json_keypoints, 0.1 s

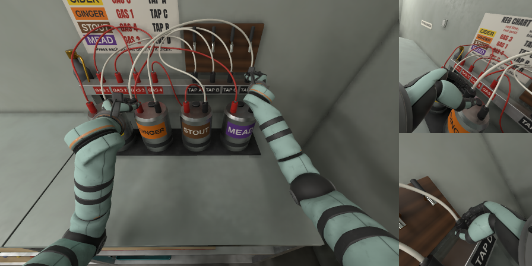R 802 -207 278, 91 39 -13, 39 -92 1, 15, tips 16 26 104, 20 54 105, 4 54 105. L 574 202 290, 85 -41 -32, -44 -90 -2, 18, tips 13 -24 105, 18 -54 105, 4 -54 105. Base. Head 0 32. Camera 194 0 535, 72 0 -70, 0 -100 0
{"right": {"points": [692.1, -253.3, 294.3, 794.6, -190.7, 278.0, 808.4, -223.0, 278.4], "thumb": [16.2, 26.2, 103.9], "index": [20.0, 54.0, 105.2], "middle": [3.9, 53.9, 105.2]}, "left": {"points": [472.2, 251.1, 329.1, 566.1, 184.8, 289.8, 582.7, 218.4, 290.7], "thumb": [13.2, -23.8, 104.6], "index": [18.1, -53.7, 104.9], "middle": [3.8, -54.1, 104.9]}, "base": [0.0, 0.0, 0.000], "head": [-0.001, 0.557]}

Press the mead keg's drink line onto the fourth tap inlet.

{"right": {"points": [693.0, -252.9, 285.6, 798.4, -197.2, 268.6, 806.4, -215.8, 268.7], "thumb": [15.9, 55.9, 89.5], "index": [16.3, 31.4, 94.9], "middle": [4.1, 42.9, 100.2]}, "left": {"points": [472.8, 250.9, 329.3, 569.9, 191.3, 290.1, 579.9, 211.4, 290.6], "thumb": [14.4, -37.7, 100.6], "index": [17.7, -46.6, 102.8], "middle": [3.5, -49.6, 103.2]}, "base": [0.2, -0.2, 0.000], "head": [-0.002, 0.558]}
